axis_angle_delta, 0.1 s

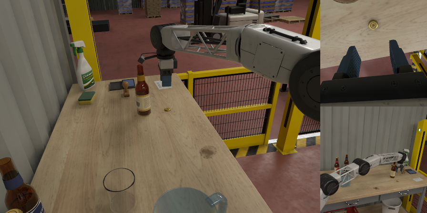R 1130 402 146, 2 3 -100, 100 -7 2, 55. Camera 206 567 524, 87 -13 -47, -17 -98 -5

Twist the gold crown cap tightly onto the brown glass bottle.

position: -0.1 0.0 -2.8; rotation: -0.24 0.13 0.96 4.1
